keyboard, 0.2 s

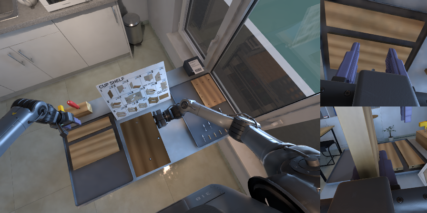R -93 753 151, -93 -2 -37, -37 -1 93, 20. L -490 770 159, 0 100 0, 92 0 40, 47. Base. Camera 960, 0 94 33, 100 0 0

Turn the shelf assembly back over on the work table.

R> a6 w4 x20 B -7 -3 0.0
